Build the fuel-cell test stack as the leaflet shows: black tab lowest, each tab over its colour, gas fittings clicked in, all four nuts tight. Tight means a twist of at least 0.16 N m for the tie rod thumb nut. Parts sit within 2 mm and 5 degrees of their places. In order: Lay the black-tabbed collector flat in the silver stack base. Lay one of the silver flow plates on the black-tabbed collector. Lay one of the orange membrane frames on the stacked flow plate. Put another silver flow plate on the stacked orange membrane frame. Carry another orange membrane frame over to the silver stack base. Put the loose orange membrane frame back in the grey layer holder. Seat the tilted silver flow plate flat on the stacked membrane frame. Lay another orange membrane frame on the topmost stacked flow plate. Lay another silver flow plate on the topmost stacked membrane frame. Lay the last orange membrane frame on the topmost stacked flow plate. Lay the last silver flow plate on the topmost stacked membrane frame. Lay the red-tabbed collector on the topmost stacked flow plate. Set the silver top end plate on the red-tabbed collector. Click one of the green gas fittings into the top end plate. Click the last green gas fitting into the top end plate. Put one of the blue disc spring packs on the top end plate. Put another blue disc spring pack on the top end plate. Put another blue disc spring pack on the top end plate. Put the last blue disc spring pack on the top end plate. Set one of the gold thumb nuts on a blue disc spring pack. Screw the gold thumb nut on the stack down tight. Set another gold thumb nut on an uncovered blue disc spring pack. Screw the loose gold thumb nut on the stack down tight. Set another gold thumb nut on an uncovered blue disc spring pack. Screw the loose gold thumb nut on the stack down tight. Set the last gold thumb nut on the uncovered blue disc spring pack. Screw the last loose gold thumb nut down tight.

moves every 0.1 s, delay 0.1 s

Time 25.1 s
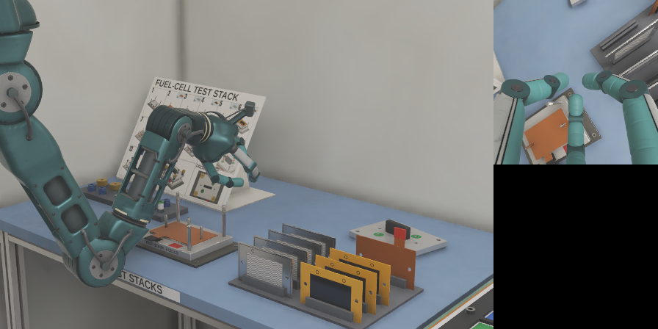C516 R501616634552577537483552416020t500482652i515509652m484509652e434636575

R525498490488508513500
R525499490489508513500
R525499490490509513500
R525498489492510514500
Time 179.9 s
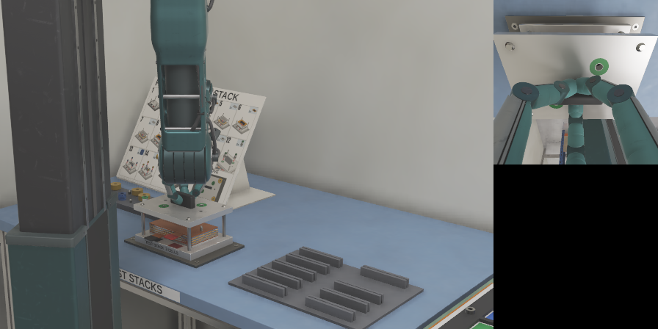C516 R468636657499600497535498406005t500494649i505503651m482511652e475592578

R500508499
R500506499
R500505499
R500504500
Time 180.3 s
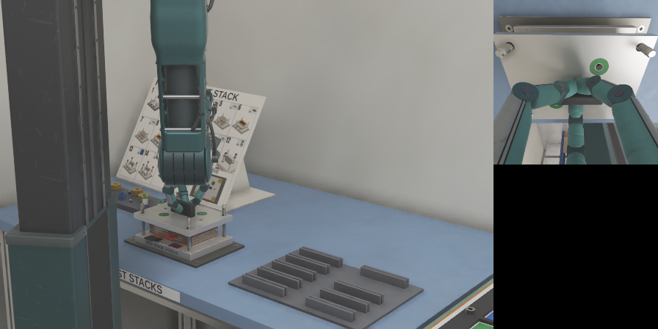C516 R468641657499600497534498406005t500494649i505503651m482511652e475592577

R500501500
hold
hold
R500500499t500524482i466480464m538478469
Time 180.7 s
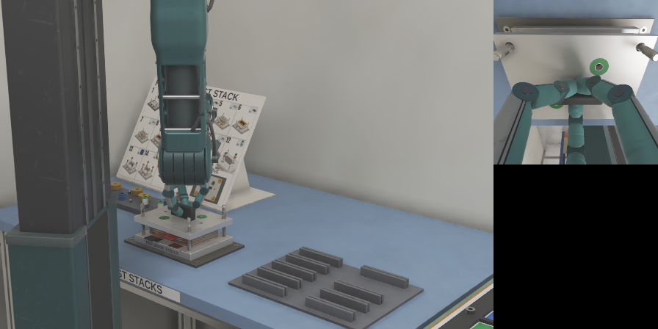C516 R468642657499600497534498406005t500494649i505503651m482511652e475592577

Rt500515489i475486477m530483479
Rt500496499i498499494m512493494
Rt500482503i515509501m498501500
Rt500480504i518510502m496502501
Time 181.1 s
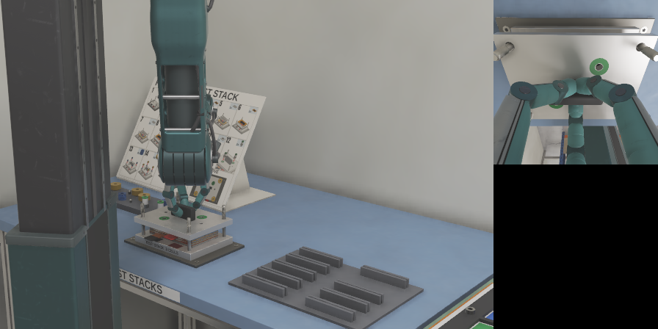C516 R468642657499600498534498406008t500492648i506504650m481511652e475592576

Rt500480504i519511503m496503500
Rt500492502i510506502m496502501
Rt500499500i503502500m499501500
R500499500i499499500
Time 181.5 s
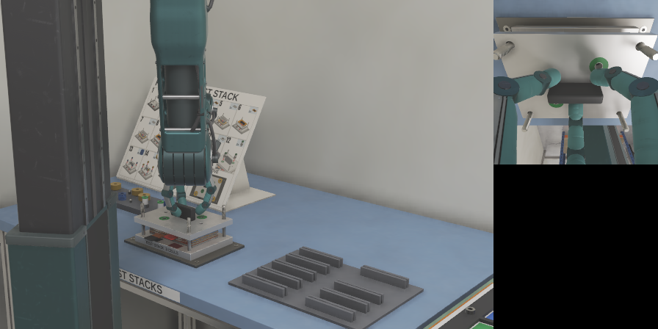C516 R468641657499600498534498406039t500472653i524514652m477513652e475592577

R500494500t500502500i498499500
R500487500t500503500i498499500m503499500
R500483500t500505500i496498500m504498500
R501480500i496498500m504498500
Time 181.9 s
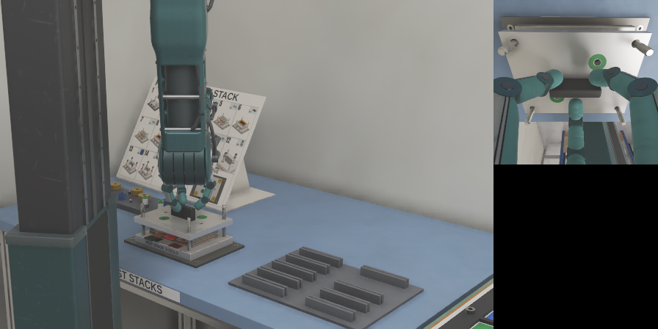C516 R468638657499600498534498406035t500475652i523513652m478513652e475592577

R507471500500501500500t500507497i490494496m509495496
R516463499500504500500t500501500i499499500m502499500
R531470495499507500500t500505498i494496497m507496497
R545482490499510499500t500510496i488493494m513493494
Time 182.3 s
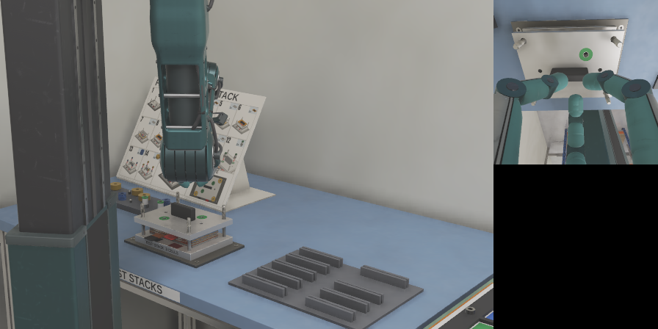C516 R473624657499600498531499405022t500480651i516509651m484509651e476591580

R552492486499511499500t500501500i499499500m501499500
R552498483499512500500t500495502i505503503m494503503
R551500481499512500500t500492504
R550500478499512499500
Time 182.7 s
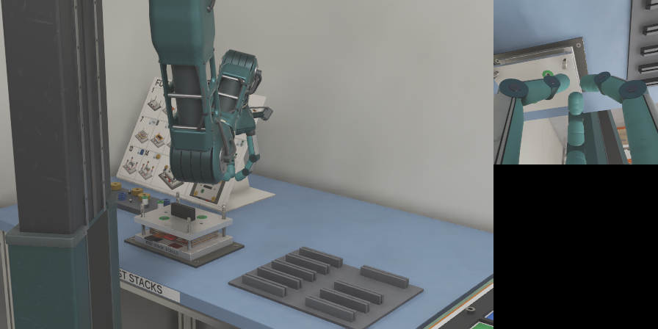C516 R496621651498600497513498401018t500481651i515508651m486508651e481591578

R548501474499512499500
R546501471499512499500
R544500468499512499500
R542500466499513500500
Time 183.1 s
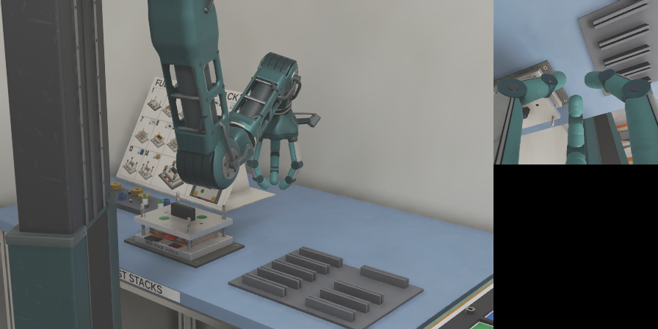C516 R519622638498600497493497400025t500479653i518510652m482510652e486592573

R540501463500513500500
R537500460500512499500
R534500457499513499500
R531500456499513499500
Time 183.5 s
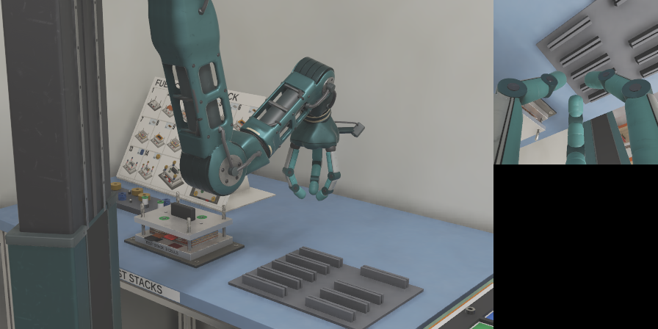C516 R537622621497600497473497404025t500479653i518510652m482510652e488593567

R528500454499513499500
R525500452499513500500
R522500450499513500500
R518500448499513499500
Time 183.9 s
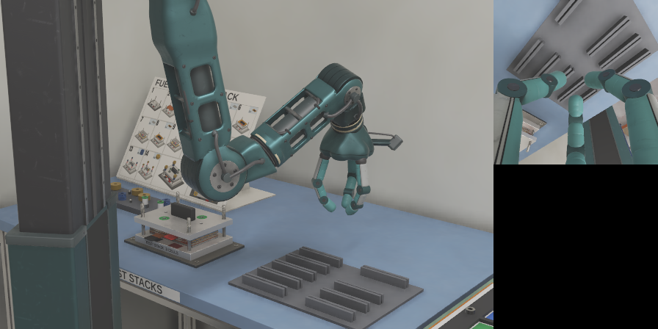C516 R548622600496600498454497411025t500479653i518510652m482510652e488593563

R514500447499514499500
R510499446499514499500
R506499446499514499500
R503500446499514500500
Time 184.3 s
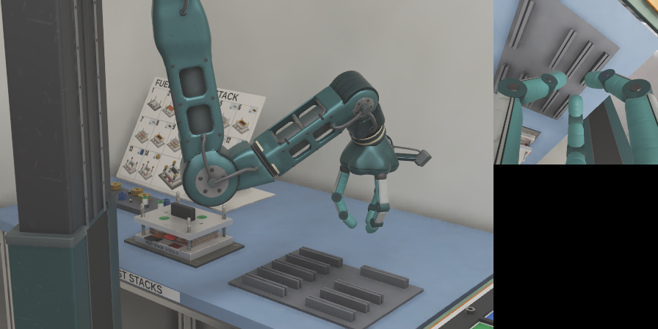C516 R554621576497600499436497423025t500479653i518510652m482510652e486593558

R500500445500514500500
R497500445499515499500
R492499446499515499500
R488499447499515500500
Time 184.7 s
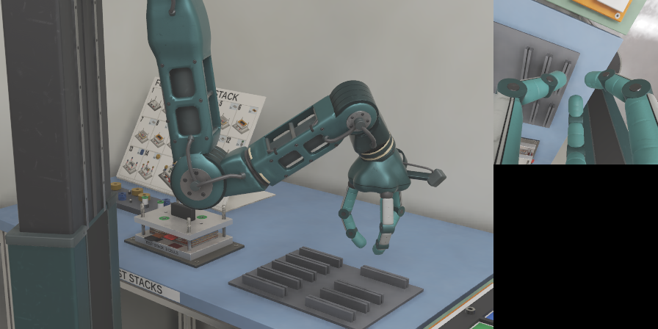C516 R553621555498600500422498437025t500479653i518510652m482510652e484594556

R485500448499515500500
R483500449499515500500
R479499450499515500500
R476499451499515500500
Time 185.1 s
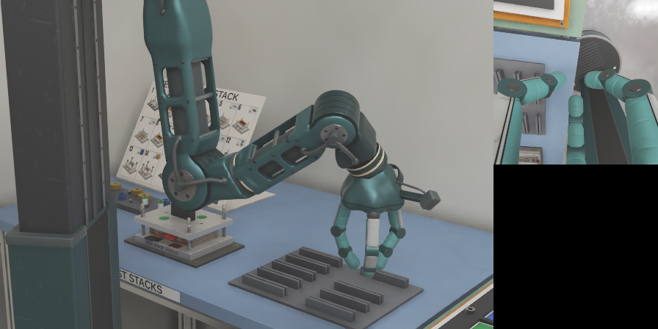C516 R545621529498600501409499459025t500479653i518510652m482510652e482594554

R472500453499515500500
R469500455499515500500
R465500458499515500500
R464499462498515500500
